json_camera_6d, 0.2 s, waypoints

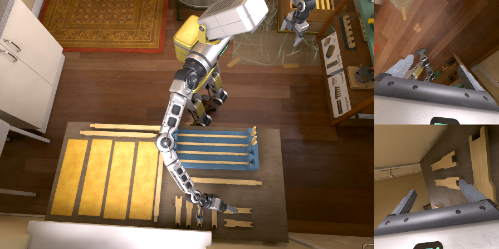R 200 425 1134, 82 45 36, -50 25 83, 105. L 556 -483 1246, 4 33 94, 45 84 -31, 110. Base. Camera 1293, -5 -33 -94
{"right": {"position": [0.200, 0.425, 1.134], "rotation": [-0.278, 0.858, -0.432, -0.504, 0.253, 0.826], "gripper": 0.105}, "left": {"position": [0.556, -0.483, 1.246], "rotation": [0.892, -0.439, 0.111, 0.450, 0.837, -0.311], "gripper": 0.110}, "base": [0.000, 0.000, 0.000]}

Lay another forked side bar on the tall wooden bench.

{"right": {"position": [0.193, 0.404, 1.118], "rotation": [-0.263, 0.861, -0.435, -0.541, 0.242, 0.806], "gripper": 0.105}, "left": {"position": [0.556, -0.483, 1.245], "rotation": [0.892, -0.439, 0.110, 0.450, 0.837, -0.311], "gripper": 0.110}, "base": [0.000, 0.000, 0.000]}
